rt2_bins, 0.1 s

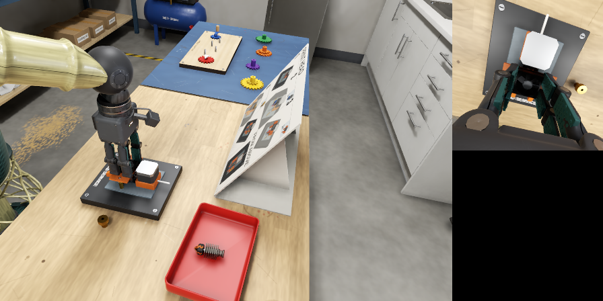R 637 126 79, 0 0 -100, 22 -98 0, 39. Camera 1025 -255 573, -26 71 -65, 91 41 8

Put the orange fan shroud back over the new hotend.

0 127 129 127 128 128 128 179
